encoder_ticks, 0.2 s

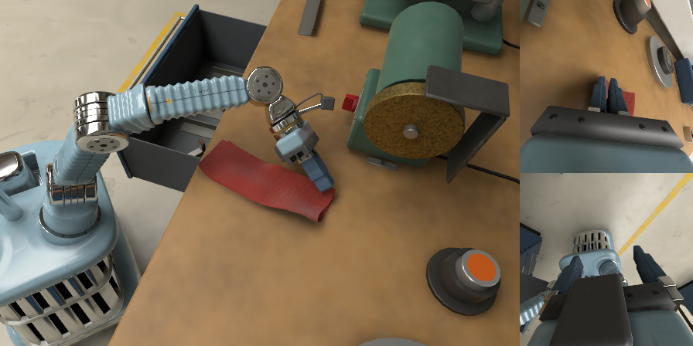R joints -12 12 16 61 -23 115 20, 425 -202 941, 0 0 -100, 0 -100 0, 94. L joints -6 18 -87 65 -113 -66 -30, 448 692 914, 82 24 -53, 53 -66 53, 9. Torso joints 241. Camera 733 367 1574, -46 28 -84, 45 89 4
1906,2188,2235,2743,1783,3360,2279,94,1984,2255,1057,2784,759,1298,1701,9,241

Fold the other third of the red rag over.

1906,2188,2235,2743,1783,3360,2279,94,2002,2260,1059,2767,754,1294,1689,31,241
